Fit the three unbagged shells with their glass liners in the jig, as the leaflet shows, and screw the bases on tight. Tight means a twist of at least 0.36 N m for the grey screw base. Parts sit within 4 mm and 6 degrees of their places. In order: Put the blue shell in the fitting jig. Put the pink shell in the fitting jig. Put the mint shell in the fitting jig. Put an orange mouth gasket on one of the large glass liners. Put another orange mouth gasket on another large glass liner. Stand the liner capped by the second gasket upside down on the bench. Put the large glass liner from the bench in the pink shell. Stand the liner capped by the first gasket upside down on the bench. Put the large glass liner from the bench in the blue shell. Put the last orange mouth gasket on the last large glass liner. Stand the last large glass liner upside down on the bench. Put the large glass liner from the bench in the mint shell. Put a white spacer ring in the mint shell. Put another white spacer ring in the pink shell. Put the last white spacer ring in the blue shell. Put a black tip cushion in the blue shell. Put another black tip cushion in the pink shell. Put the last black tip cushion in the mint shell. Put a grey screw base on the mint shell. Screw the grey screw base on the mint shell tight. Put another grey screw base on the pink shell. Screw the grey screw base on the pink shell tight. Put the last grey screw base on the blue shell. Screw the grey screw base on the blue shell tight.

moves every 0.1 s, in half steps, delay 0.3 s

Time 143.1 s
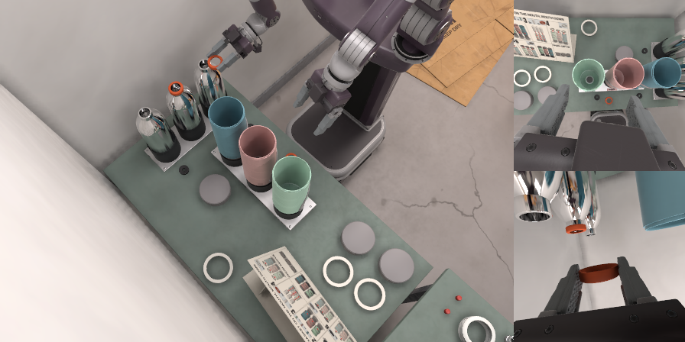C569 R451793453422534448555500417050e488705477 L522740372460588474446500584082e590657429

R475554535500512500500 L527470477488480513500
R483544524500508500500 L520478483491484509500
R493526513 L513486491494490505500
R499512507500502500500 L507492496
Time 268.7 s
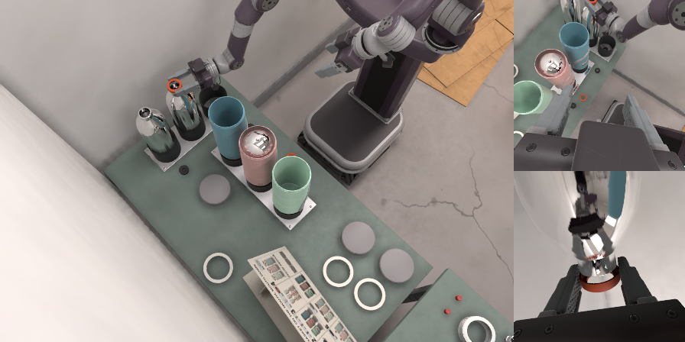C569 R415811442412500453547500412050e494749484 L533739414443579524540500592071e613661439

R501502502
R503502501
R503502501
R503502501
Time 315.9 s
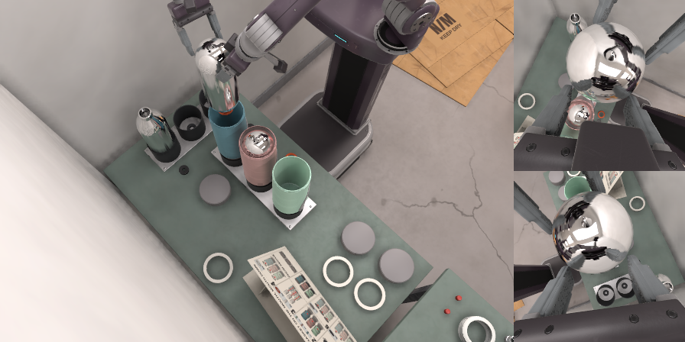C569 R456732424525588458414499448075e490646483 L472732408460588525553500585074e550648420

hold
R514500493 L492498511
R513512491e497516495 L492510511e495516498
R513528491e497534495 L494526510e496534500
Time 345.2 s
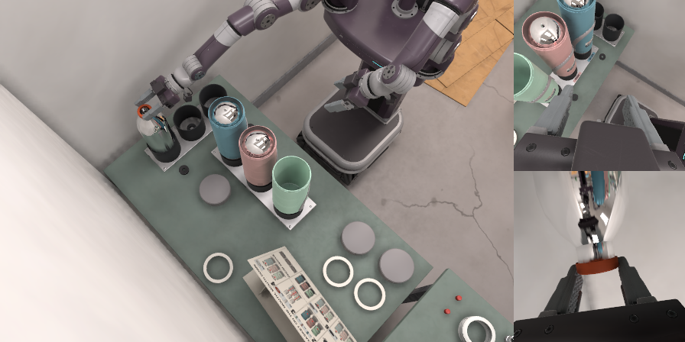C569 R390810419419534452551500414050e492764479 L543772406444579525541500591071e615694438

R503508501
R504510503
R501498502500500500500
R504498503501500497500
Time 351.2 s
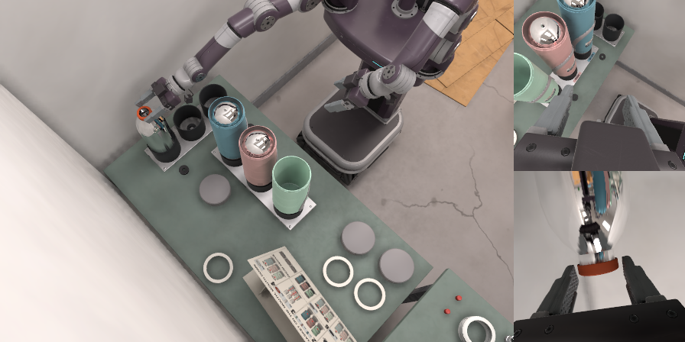C569 R390812419419534452551500414062e492765479 L543772406444579525541500591071e615694438

R505504502489500519500
R505506502487500522500
R505508502484500526500
R505506502486500525503
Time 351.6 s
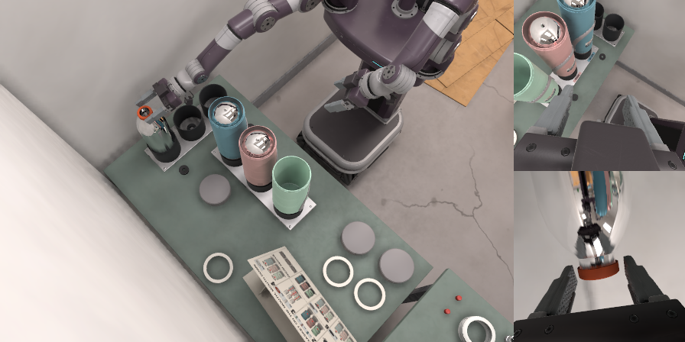C569 R390813419417527451550500414066e492767479 L543772406444579525541500591071e615694438

R505504502489500519500
R505502502493500513495
hold
hold
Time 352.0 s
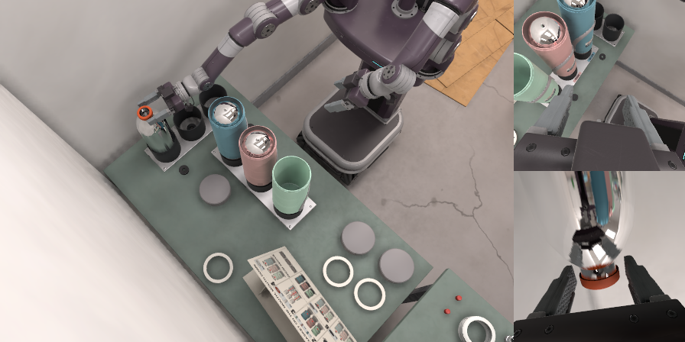C569 R391815419414508450550500414069e492775479 L543772406444579525540500591071e615694438

R503496501498500501500
hold
hold
hold
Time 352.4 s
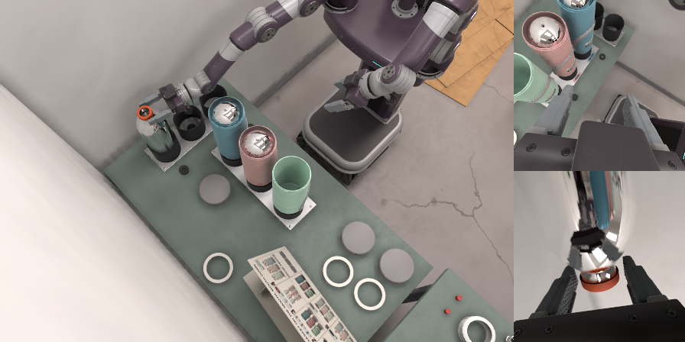C569 R391815419414501450550500414064e492779479 L543772406444579525541500591071e615694438

R501498502500500500496
R498496501500500500492
R498496501
R498496501
hold
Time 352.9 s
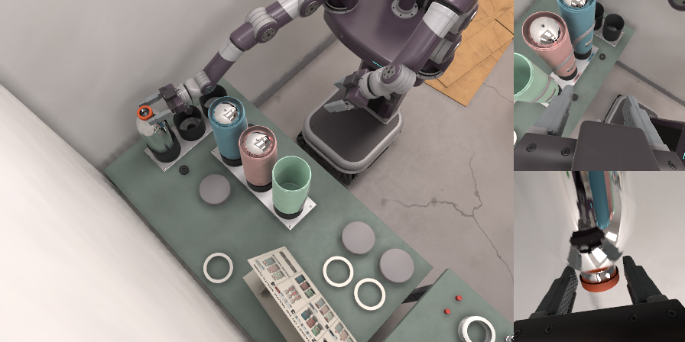C569 R391815419414501450550499414060e493780479 L543772406444579525541500591071e615694438

hold
R503496501
R503496501500500500460
R503496501500500500460
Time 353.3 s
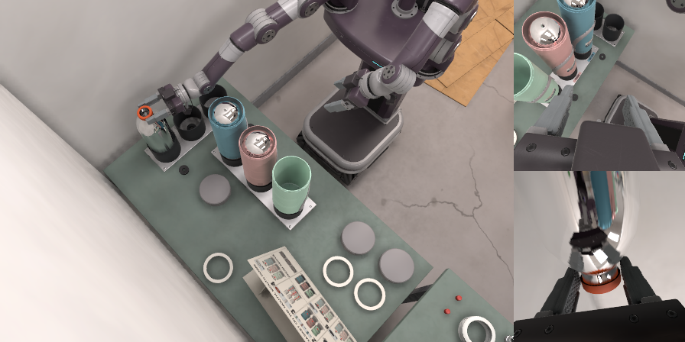C569 R390815419414501450550499414056e493781479 L543772406444579525541500591071e615694438

R503496501500500500460
R503496501500500500490
R504496503500500500490
R504496503500500500490
hold
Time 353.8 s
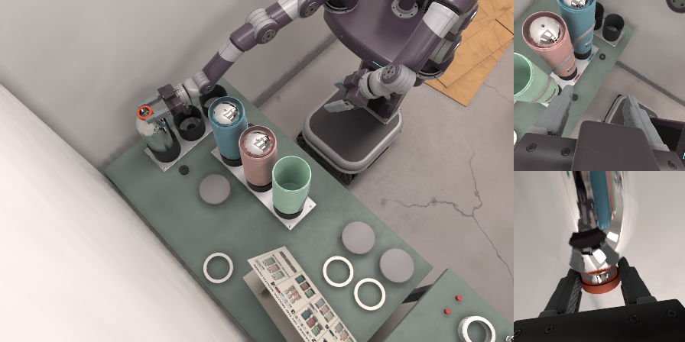C569 R390815419414501450550499414050e493781479 L543772406444579525541500591071e615694438

hold
R503496501
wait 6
R501494502
hold
R504494503
hold
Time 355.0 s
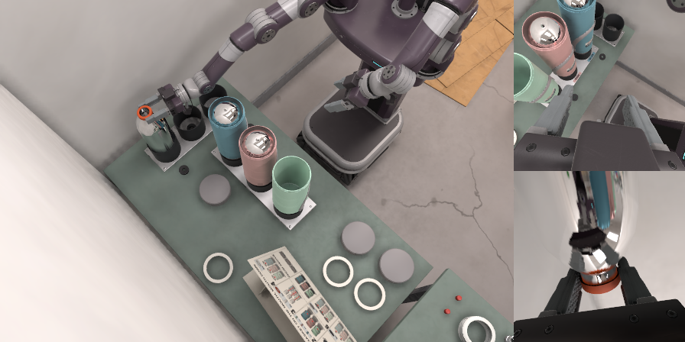C569 R390815419414501450550499414050e493781479 L543772406444579525541500591071e616694438

hold
R503500501
R503502501
R503502501
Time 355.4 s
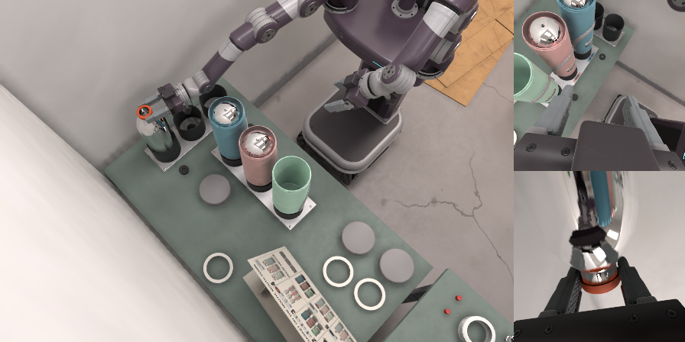C569 R390815419414501450550499414050e492780479 L543772406444579525541500591071e616693438

hold
R504500503
hold
hold
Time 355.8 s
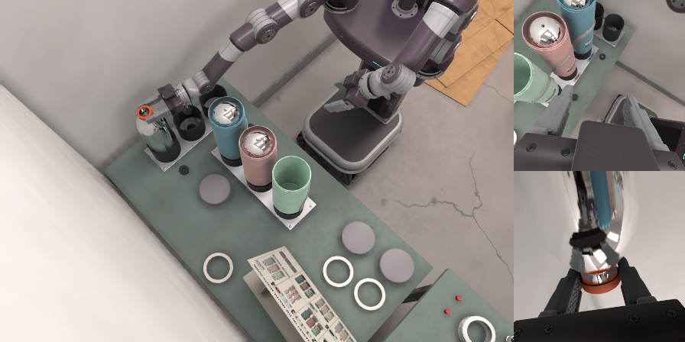C569 R390815419414501450550499414050e492781479 L543772406444579525541500591071e615694438

R503500501
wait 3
R503502501
R503504501
hold
R503506501
hold
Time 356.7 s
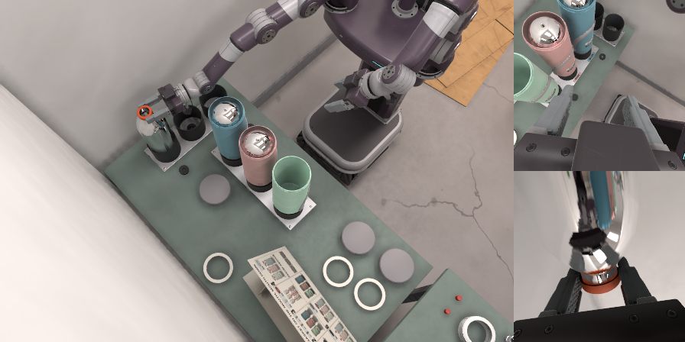C569 R390815419414501450550499414050e493782479 L543772406444579525541500591071e615694438

hold
hold
hold
hold
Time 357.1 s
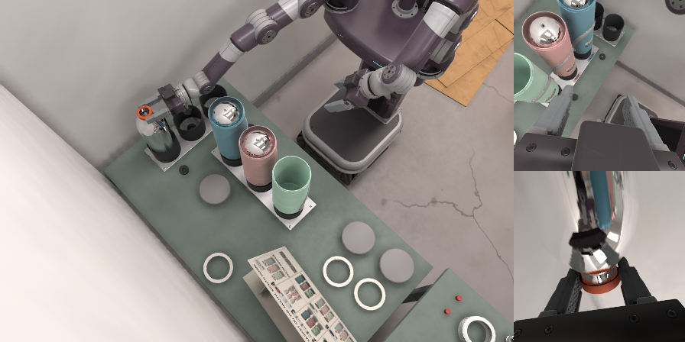C569 R390815419414501450550499414050e493782479 L543772406444579525541500591071e615694438

R503504501
R503502501
R504500503
R504498503
hold
R501496502
hold
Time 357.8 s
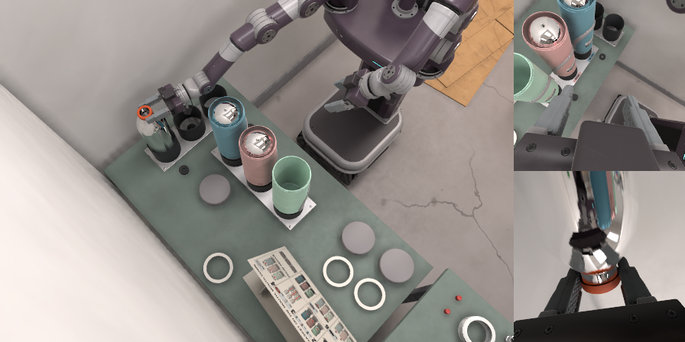C569 R390815419414501450550499414050e493781479 L543772406444579525541500591071e615694438

R503494501
R503492501
hold
R504494503
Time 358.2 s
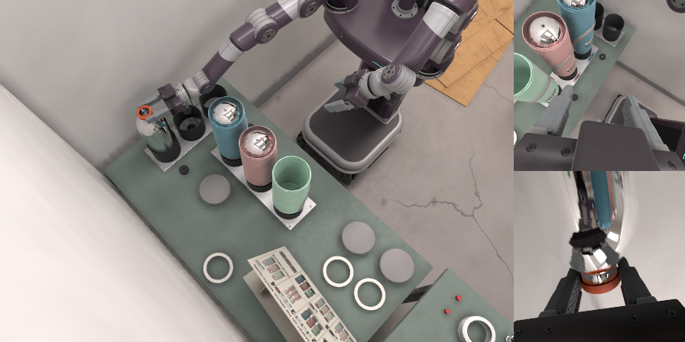C569 R390815419414501450550499414050e492781479 L543772406444579525540500591071e615694438

R504494503
R503492501
hold
hold
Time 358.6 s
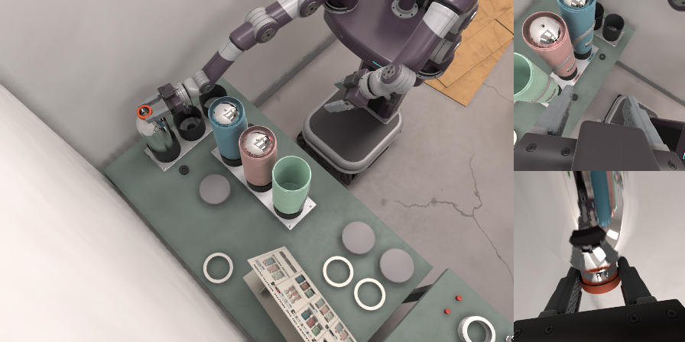C569 R390814419414501450550499414050e492780479 L543772406444579525541500591071e615694438

R501496502
R502494504
R504494503
hold
hold
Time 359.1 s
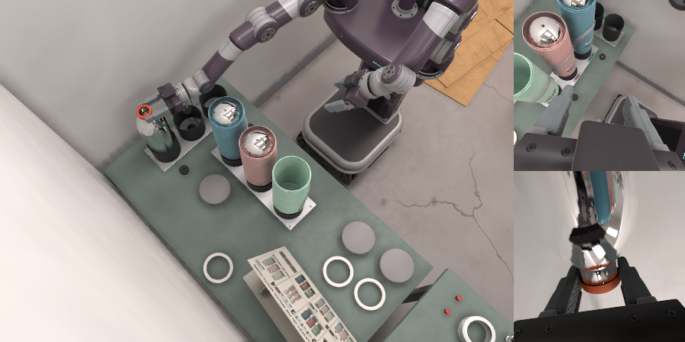C569 R390814419414501450550499414050e492779479 L543772406444579525541500591071e615694438

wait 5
R503500501
hold
hold
R504502503
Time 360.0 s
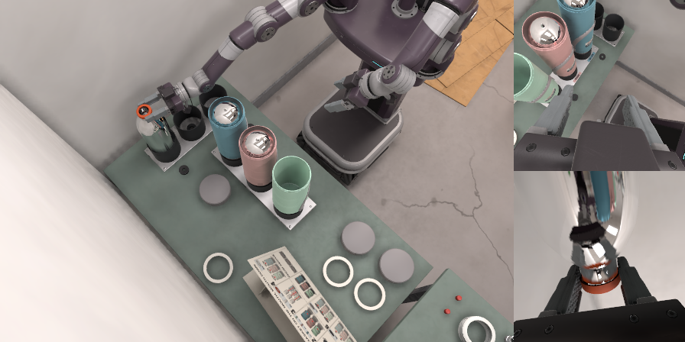C569 R390813419414501450550499414050e492779479 L543772406444579525541500591071e615694438

hold
R501504502
R501500502
R503502501
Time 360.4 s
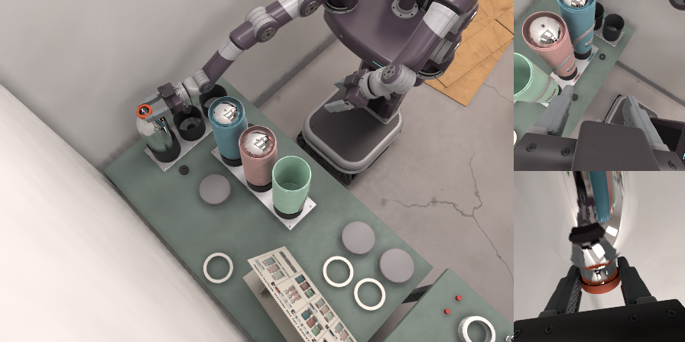C569 R390814419414501450550499414050e492779479 L543772406444579525541500591071e615694438

R503500501
R503500501
R504502503
hold
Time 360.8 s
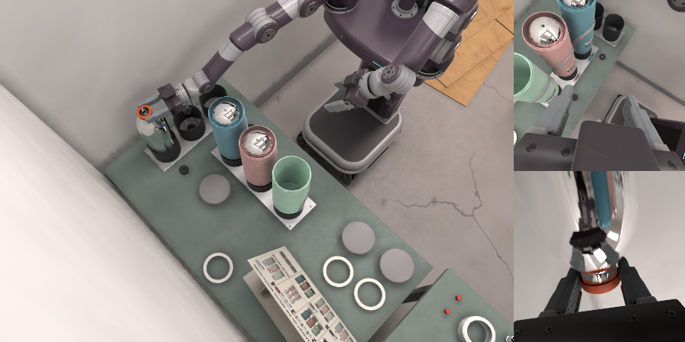C569 R390815419414501450550499414050e492781479 L543772406444579525541500591071e615694438

R503504501
R501506502
hold
hold
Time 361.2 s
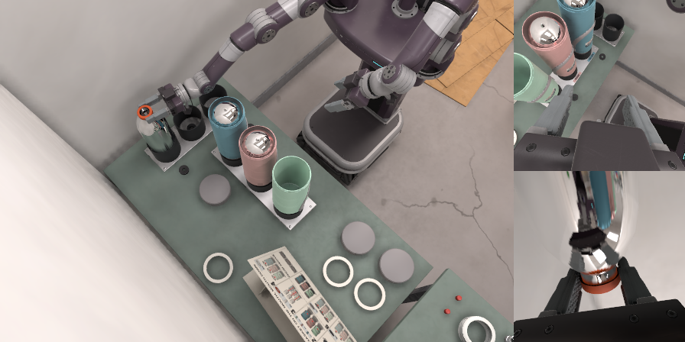C569 R390815419414501450550499414050e492781479 L543772406444579525541500591071e615694438

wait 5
R501504502
R501502502
R503500501
hold
R504498503
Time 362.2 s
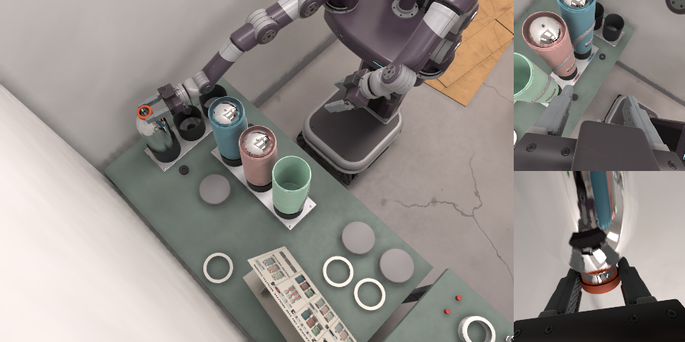C569 R390815419414501450550499414050e493782479 L543772406444579525541500591071e615694438

hold
R501496502
hold
hold
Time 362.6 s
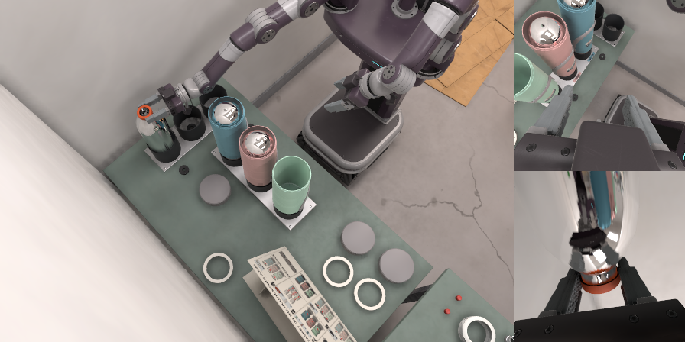C569 R390815419414501450550499414050e492781479 L543772406444579525541500591071e615694438

hold
R503494501
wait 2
R503492501
hold
R503490501
hold
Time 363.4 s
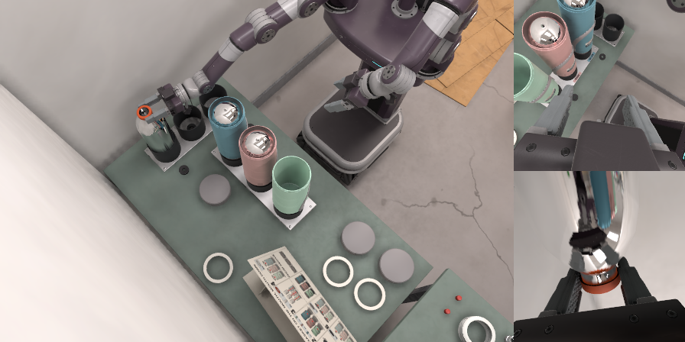C569 R390815419414501450550499414050e492781479 L543772406444579525541500591071e616694438

R505490502
hold
R503492501
R503492501
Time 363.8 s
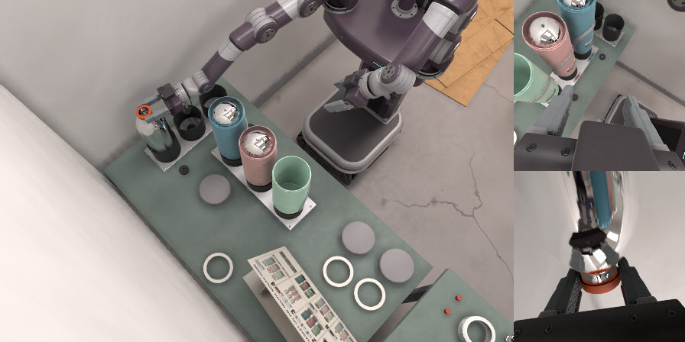C569 R389815419414502450550499414050e492780479 L543772406444579525541500591071e616694438

hold
R505492502
hold
hold
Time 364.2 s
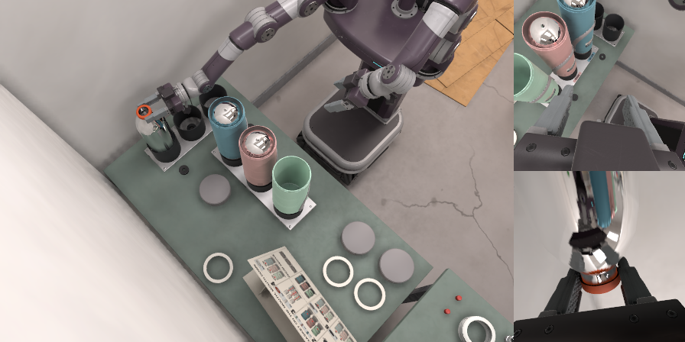C569 R390814419414502450550499414050e492779479 L543772406444579525541500591071e616694438

R504494503
hold
hold
hold
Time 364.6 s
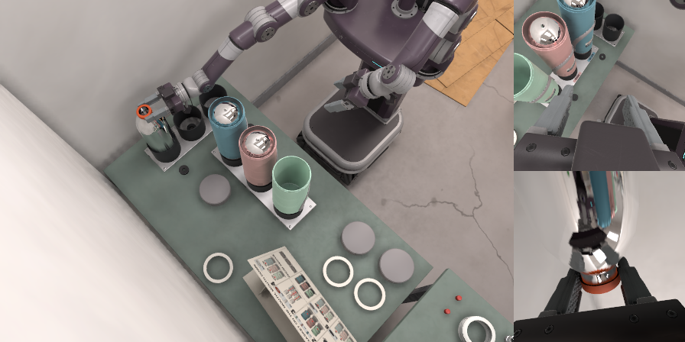C569 R390814419414502450550499414050e492779479 L543772406444579525541500591071e616693438

hold
hold
hold
R504492500
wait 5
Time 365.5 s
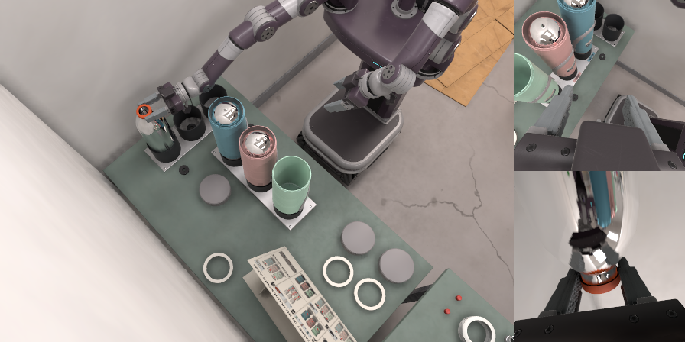C569 R390813419414502450550499414050e492778479 L543772406444579525541500591071e616693438

R503492501
R503490501
R503488501
R505486502
R505482502
R504480500
R504476500
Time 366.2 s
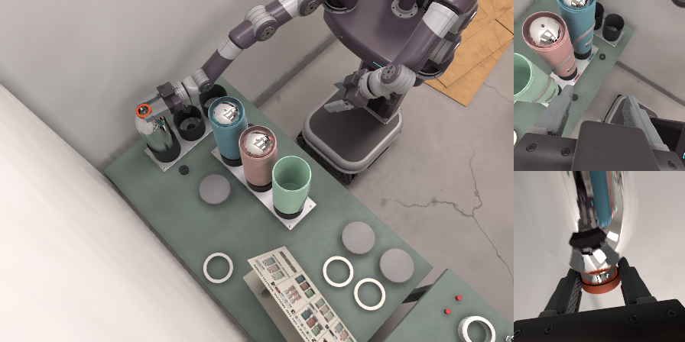C569 R390813419414502450550499414050e492777479 L543772406444579525541500591071e616693438

R504474500
R502472499
R502470499
R503468501
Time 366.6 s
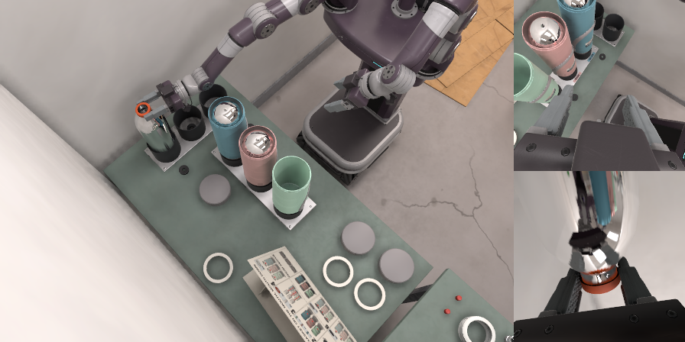C569 R390810419414502450550499414050e492774479 L543772406444579525541500591071e616694438

R504470503
R504470503
R504470503
R504468500
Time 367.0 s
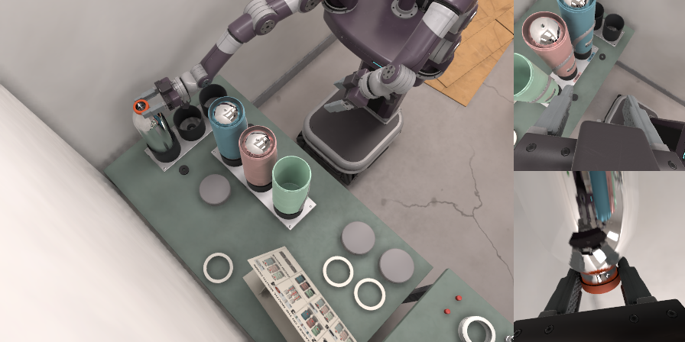C569 R390805419414502450550499414050e492769479 L543772406444579525541500591071e616693438

R504468500
R504468500
R504470503
R504468503499500503500
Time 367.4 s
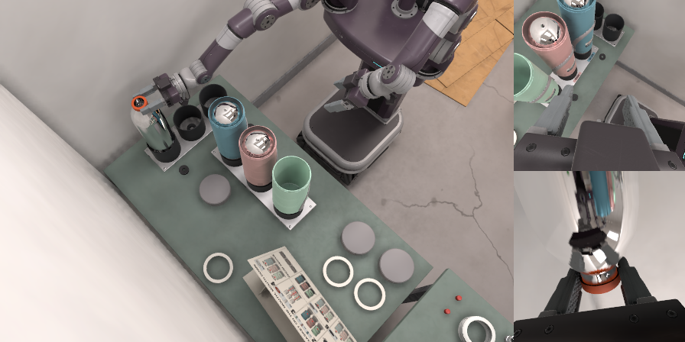C569 R390799419414502450550499414050e493764479 L543772406444579525541500591071e616694438

R504470503
R504470503
R504474503
R506474504
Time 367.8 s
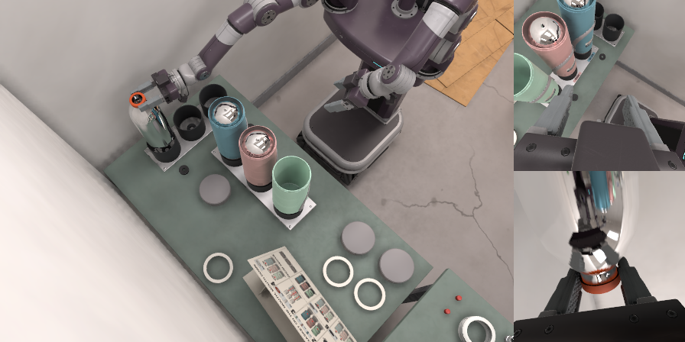C569 R390793419414501450550500414050e493759479 L543772406444579525541500591071e616694438

R512478505
R518482509
R522484511
R526486516
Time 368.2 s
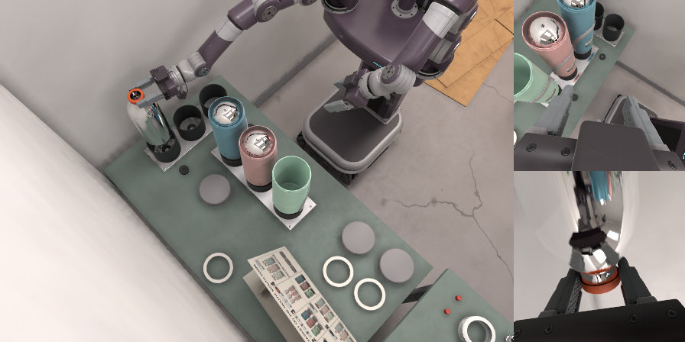C569 R391788420414501450550500414050e494755480 L543772406444579525541500591071e616694438

R531490520
R533492521
R536494522
R540494525
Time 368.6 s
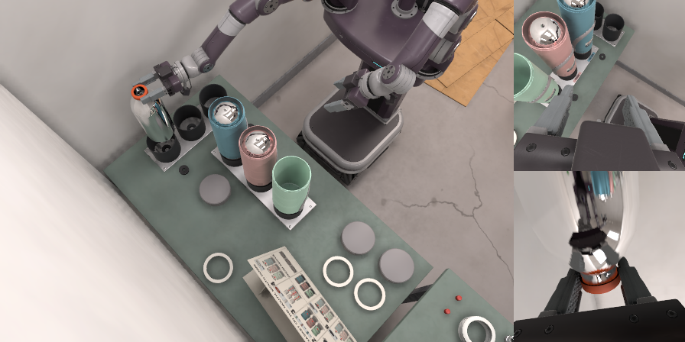C569 R395786422414501450550500414050e495748481 L543772406444579525541500591071e616694438

R541496528
R541496528
R543496527
R542496526
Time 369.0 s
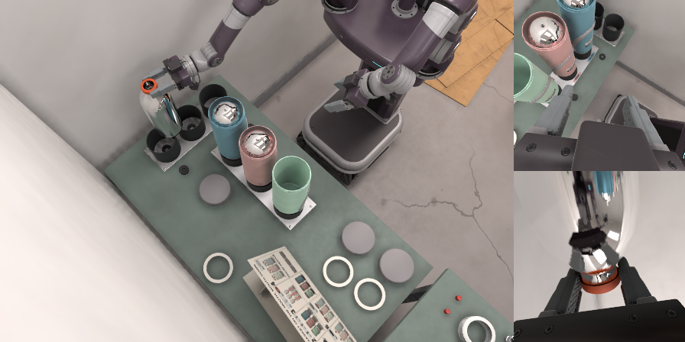C569 R402786427414501450550500414050e498740483 L543772406444579525541500591071e615694438

R542496526
R542496526
R542498526
R544496525
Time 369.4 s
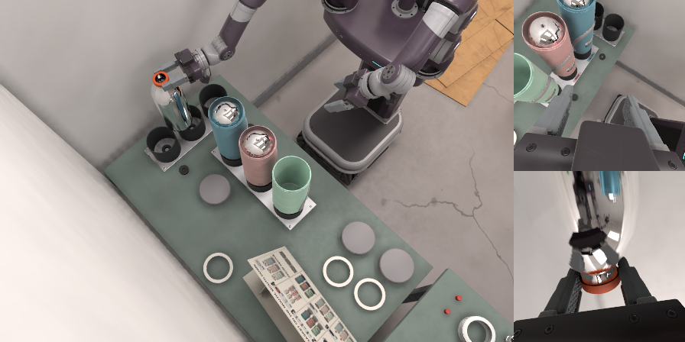C569 R411785433414501450550500414050e501733485 L543772406444579525541500591071e615694438

R545496526
R544496525
R546500524
R547500521
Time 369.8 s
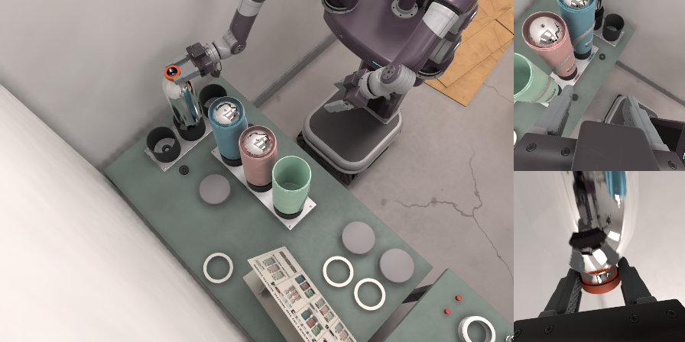C569 R419786438414501450550500414050e504728487 L543772406444579525541500591071e615694438

R547500521
R548498520
R548496518e509484500
R549498517 Le499500498
